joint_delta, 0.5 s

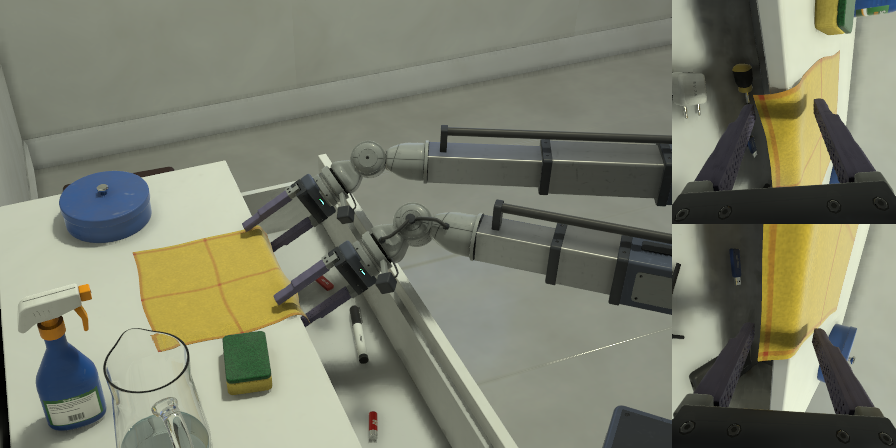R joints -19 178 178 38 -38 45, 915 219 155, 63 61 -48, 34 34 88, 62. L joints 5 76 97 -50 -47 -30, 770 368 156, 63 62 -48, 34 33 88, 62. Torso joints 496. Camera 223 1296 1124, 36 -72 -60, -90 -43 -3

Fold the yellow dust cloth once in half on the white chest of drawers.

R507492492563525448500 L489493493444511545500 T499
